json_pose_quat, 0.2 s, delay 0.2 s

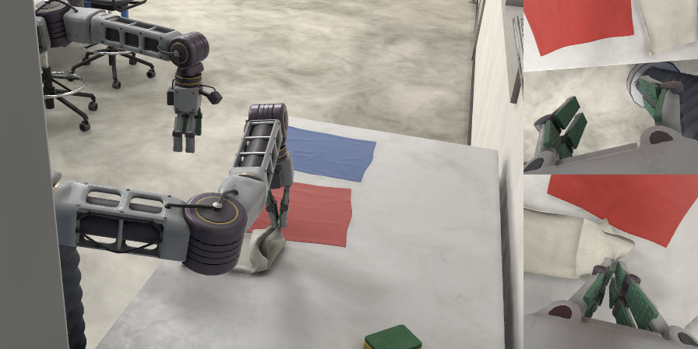R 647 -152 111, 13 -9 -99, 82 -54 16, 8. L 552 149 187, -1 0 -100, -54 -84 0, 95. Camera -47 -1269 889, 44 77 -46, 88 -47 5
{"right": {"position": [0.647, -0.152, 0.111], "rotation": [0.072, 0.878, 0.472, 0.036], "gripper": 0.008}, "left": {"position": [0.552, 0.149, 0.187], "rotation": [0.000, 0.960, -0.279, -0.004], "gripper": 0.095}}

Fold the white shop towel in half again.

{"right": {"position": [0.687, -0.179, 0.075], "rotation": [0.014, 0.883, 0.469, 0.011], "gripper": 0.007}}
